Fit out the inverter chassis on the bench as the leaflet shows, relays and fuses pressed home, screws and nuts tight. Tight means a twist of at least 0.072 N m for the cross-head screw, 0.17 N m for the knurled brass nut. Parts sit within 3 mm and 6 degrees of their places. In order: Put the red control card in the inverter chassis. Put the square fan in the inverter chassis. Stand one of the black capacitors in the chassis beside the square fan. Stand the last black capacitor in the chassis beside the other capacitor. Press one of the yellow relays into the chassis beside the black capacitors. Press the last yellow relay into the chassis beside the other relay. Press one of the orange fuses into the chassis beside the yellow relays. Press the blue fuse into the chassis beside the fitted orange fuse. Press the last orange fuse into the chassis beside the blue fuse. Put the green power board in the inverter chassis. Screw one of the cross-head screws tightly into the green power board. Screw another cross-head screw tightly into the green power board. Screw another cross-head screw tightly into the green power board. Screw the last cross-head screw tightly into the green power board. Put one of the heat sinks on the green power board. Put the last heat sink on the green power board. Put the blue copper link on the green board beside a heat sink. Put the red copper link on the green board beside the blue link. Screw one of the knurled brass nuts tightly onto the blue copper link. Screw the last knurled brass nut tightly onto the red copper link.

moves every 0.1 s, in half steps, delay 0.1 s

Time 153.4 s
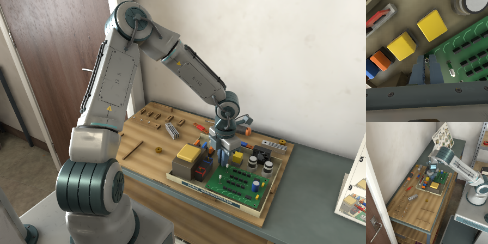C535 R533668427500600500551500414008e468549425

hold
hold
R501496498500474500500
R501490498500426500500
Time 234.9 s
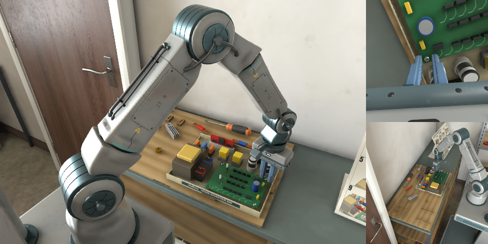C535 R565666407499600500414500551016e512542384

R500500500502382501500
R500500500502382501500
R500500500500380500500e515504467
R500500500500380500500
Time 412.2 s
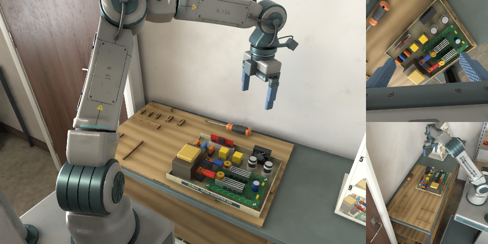C535 R555605430500600500538500407110e469536411

done
